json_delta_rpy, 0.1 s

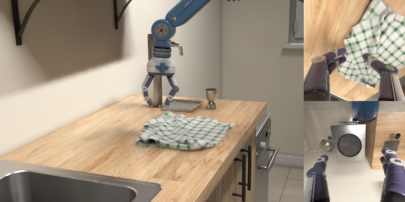R 532 -234 1334, 0 0 -100, 0 100 0, 126, tips 0 -75 146, 12 74 147, -12 74 147. L 624 455 1011, 9 4 -99, -86 -49 -10, 40, tips 0 29 145, 12 -28 146, -12 -28 146. Camera 76 1709 1340, 40 -88 -23, -91 -41 -4

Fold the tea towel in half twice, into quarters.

{"left": {"position": {"x": 5.5, "y": -2.0, "z": -3.0}, "rotation": {"roll": 1.2, "pitch": 1.1, "yaw": -3.5}, "grip": 0.24}}
